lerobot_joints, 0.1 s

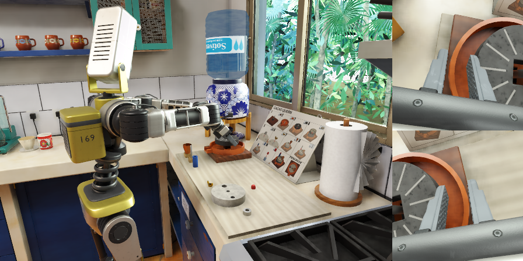R joints 88 -2 -103 57 -126 74 89, 636 -9 110, 60 -22 -77, -34 -94 0, 27. L joints 82 29 -91 65 -109 45 23, 687 158 108, 60 -21 -77, -33 -94 -1, 26. Torso joints 490. Base. Camera -217 -970 531, 53 81 -27, 83 -55 -4
{"right_j1.pos": 87.8, "right_j2.pos": -1.7, "right_j3.pos": -102.7, "right_j4.pos": 57.3, "right_j5.pos": -125.9, "right_j6.pos": 73.8, "right_j7.pos": 88.9, "right_grip.pos": 24, "left_j1.pos": 82.2, "left_j2.pos": 29.4, "left_j3.pos": -90.8, "left_j4.pos": 64.7, "left_j5.pos": -109.1, "left_j6.pos": 45.4, "left_j7.pos": 23.1, "left_grip.pos": 24, "t1.pos": 490.0, "forward.pos": 0.0, "left.pos": 0.0, "turn_left.pos": 0.0}

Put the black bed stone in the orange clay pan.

{"right_j1.pos": 87.9, "right_j2.pos": -2.2, "right_j3.pos": -102.1, "right_j4.pos": 57.7, "right_j5.pos": -126.2, "right_j6.pos": 72.3, "right_j7.pos": 89.3, "right_grip.pos": 28, "left_j1.pos": 82.0, "left_j2.pos": 29.1, "left_j3.pos": -90.2, "left_j4.pos": 66.1, "left_j5.pos": -107.8, "left_j6.pos": 44.7, "left_j7.pos": 22.5, "left_grip.pos": 27, "t1.pos": 490.2, "forward.pos": 0.0, "left.pos": 0.0, "turn_left.pos": 0.0}
